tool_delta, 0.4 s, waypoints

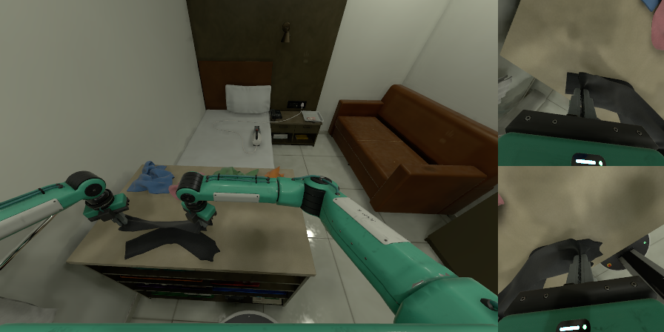R -168 583 320, 0 100 0, 87 0 -49, 3. L -482 584 327, 0 100 0, 90 0 43, 4. Base. Head 0 42. Camera 1521, 0 67 74, 100 0 0

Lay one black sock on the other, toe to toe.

R480510561500500500497 L481490560500500500502 B500500500 E501500
